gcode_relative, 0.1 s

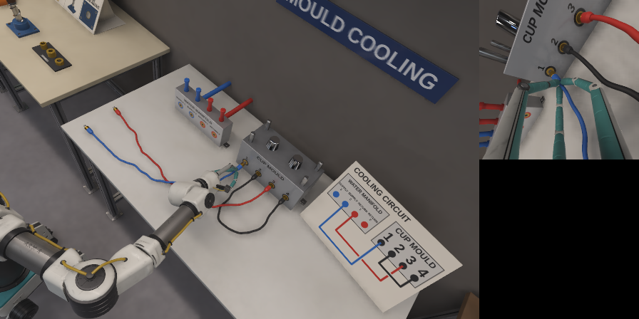R 693 -647 50, 87 -21 -44, -43 10 -90, 5, tips 0 -5 201, 8 6 201, -10 7 201. Base. Camera 62 -832 1030, 57 16 -81, 49 -85 18

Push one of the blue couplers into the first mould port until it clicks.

G91 G1 X3.8 Y-0.9 Z2.4 A0.0 B0.0 C0.0 S0.0
M100 (thumb) 0.0 3.2 -2.5
M100 (index) -5.1 -3.1 -2.3
M100 (middle) 3.2 -1.6 -2.3
